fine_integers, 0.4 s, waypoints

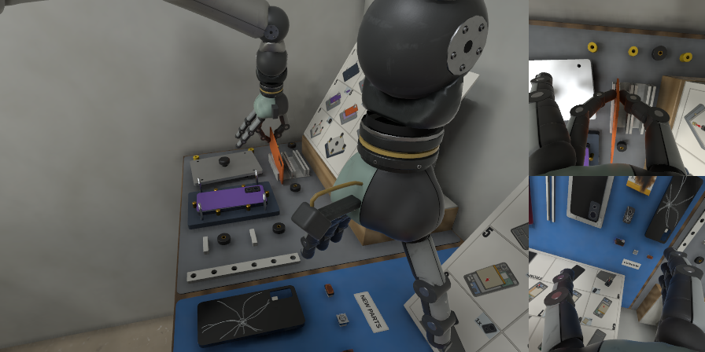R 398 -220 193, 0 0 -100, 0 100 0, 126, tips 0 -75 145, 23 74 147, 0 74 147, -23 74 147. L 660 336 80, 10 22 -97, 91 -41 0, 0, tips 0 10 145, 23 -92 138, 0 -7 147, -23 -96 135. Base. Camera 188 -349 464, 46 71 -53, 82 -57 -5
39798,-21976,19317,2,-31393,-8,12610,0,-7534,14507,2303,7366,14673,0,7366,14673,-2303,7366,14673,66048,33602,8020,-25125,-16313,-3072,0,0,997,14474,2303,-9222,13755,0,-705,14651,-2303,-9630,13471,0,0,0

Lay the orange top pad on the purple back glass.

39802,-22011,19310,0,-31406,-11,12610,0,-7528,14510,2303,7360,14675,0,7360,14675,-2303,7360,14675,64673,30155,12977,-25182,-16225,-3095,45,0,614,14319,2303,-9296,13677,0,-177,14414,-2303,-9652,13466,-23,30,2
